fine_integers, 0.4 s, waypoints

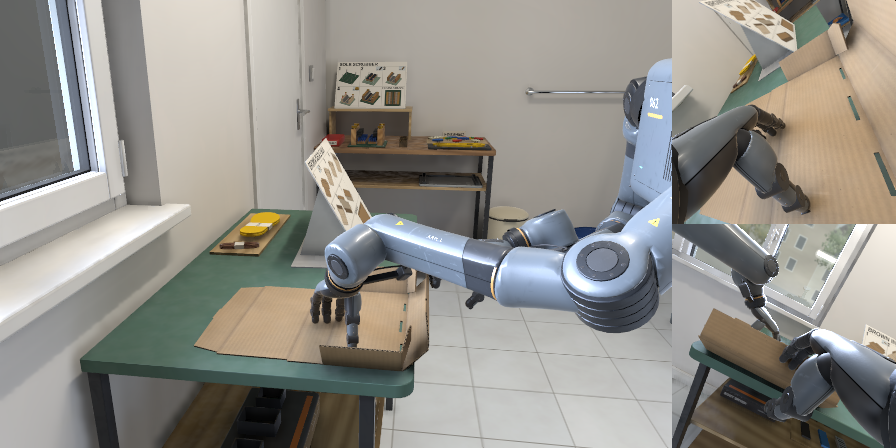R 441 -30 72, 48 26 -84, 87 0 49, 60, tips 17 8 123, 27 85 124, 6 84 124, -16 85 121. L 644 55 16, 2 -3 -100, -43 90 -3, 96, tips 17 13 121, 29 -106 123, 6 -107 124, -18 -107 121. Base. Camera 514 919 489, 15 -94 -29, -99 -16 -1
44087,-3011,7236,19457,20826,7942,5962,1719,815,12336,2700,8454,12433,560,8400,12445,-1599,8491,12122,64366,5537,1607,-6948,30461,-479,9600,1683,1272,12133,2909,-10624,12339,560,-10705,12427,-1799,-10698,12101,0,0,0

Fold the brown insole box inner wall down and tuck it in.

49897,-2789,8389,19720,20822,7300,6063,1707,810,12334,2721,8454,12432,560,8469,12458,-1627,8485,12057,64241,5627,439,-6949,30561,-523,8806,1688,716,12228,2906,-10601,12348,560,-10388,12543,-1799,-10701,12100,-1,-1,1
